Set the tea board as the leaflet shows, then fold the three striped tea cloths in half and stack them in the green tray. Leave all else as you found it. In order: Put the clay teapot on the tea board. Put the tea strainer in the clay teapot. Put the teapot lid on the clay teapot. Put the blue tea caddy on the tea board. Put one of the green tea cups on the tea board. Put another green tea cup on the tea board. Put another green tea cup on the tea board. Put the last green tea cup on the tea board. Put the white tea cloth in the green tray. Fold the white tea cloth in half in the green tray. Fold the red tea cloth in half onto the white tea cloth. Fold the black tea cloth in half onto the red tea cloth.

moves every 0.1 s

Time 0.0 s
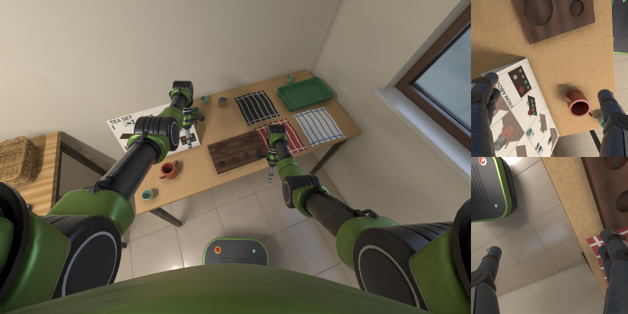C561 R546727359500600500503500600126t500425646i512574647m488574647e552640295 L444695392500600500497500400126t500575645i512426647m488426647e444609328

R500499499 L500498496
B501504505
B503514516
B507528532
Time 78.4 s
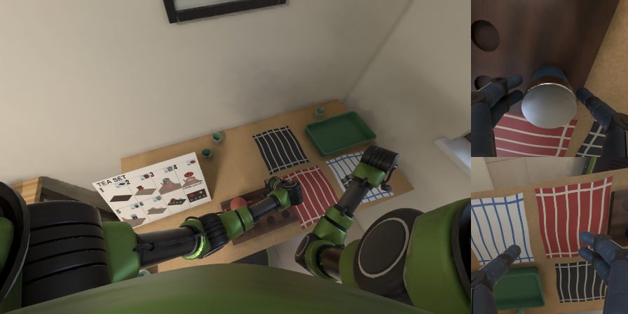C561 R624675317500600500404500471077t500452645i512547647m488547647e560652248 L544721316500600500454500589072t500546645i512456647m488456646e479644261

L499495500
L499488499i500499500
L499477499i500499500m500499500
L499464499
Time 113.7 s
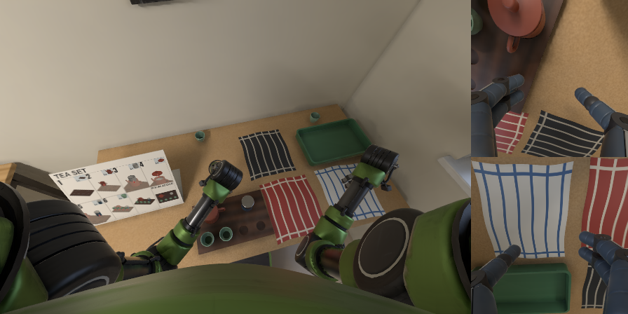C561 R625677319500600500404500471077t500452645i512547647m488547647e561654249 L484686321501600499446501584067t500543645i512459647m488458647e443654241

L475504563501482501500
L476504563501482501500
L475504563501482501500
L475504563501483501500
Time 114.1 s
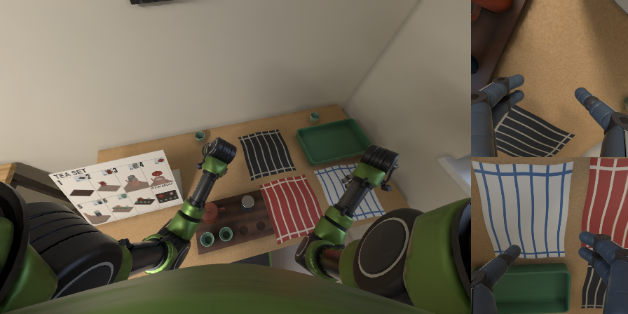C561 R625677319500600500404500471077t500452645i512547647m488547647e561654249 L476688341500600499430501571067t500543645i512459647m488458647e451654255

L474505563501484500500t500501500i500498500m500499500
L473506562501486500500
L472507561501488500500t500502500m500498500
L471507560501490500500
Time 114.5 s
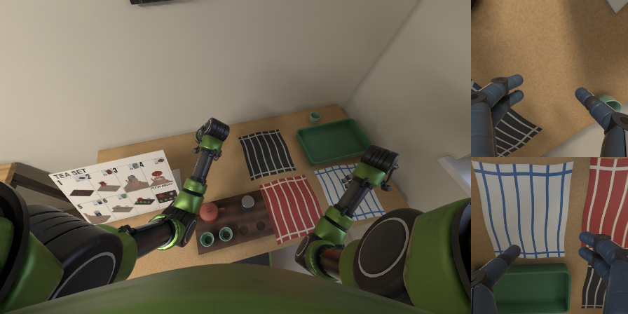C561 R620677318500600500404500471077t500452645i512547647m488547647e556654248 L463690361500600499419501559069t500544645i512457647m488458647e449650271

L470507560501491500500i500499500
L470507560501491500500m500499500
L470508559501490501500t500501500i500498500m500498500
L471511559501490501500
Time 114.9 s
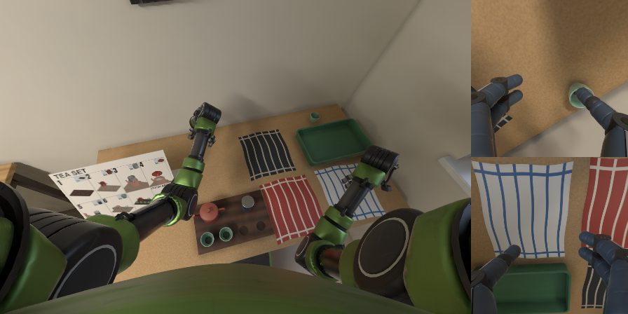C561 R620677318500600500404500471077t500452645i512547647m488547647e556654248 L453692381500600499413501550071t500545645i512456647m488456647e450643288

L472515556501490500500t500501500m500499500
L478526545501493500500
L484537532502495500500
L491542516
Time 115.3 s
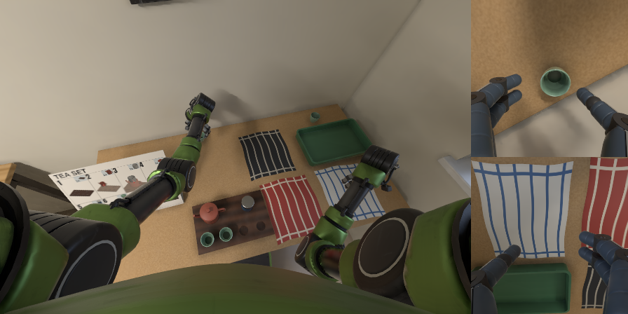C561 R620677318500600500404500471077t500452645i512547647m488547647e556654248 L445700397500600499409501541073t500545645i512455647m488455647e449631305

L496540506
L500532501501500500500
L500523499
L501513498
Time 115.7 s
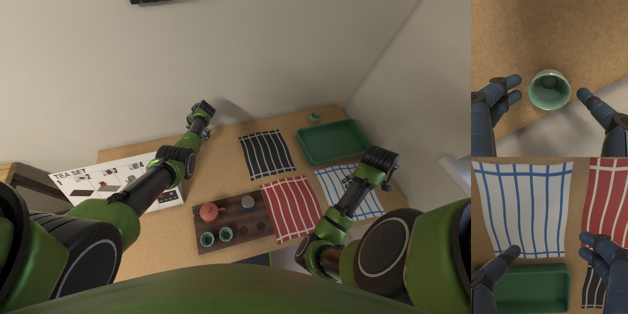C561 R620677318500600500404500471077t500452645i512547647m488547647e556654248 L444711399500600500409500540073t500545645i512455647m488455647e449624312

L500506498
hold
hold
hold
hold
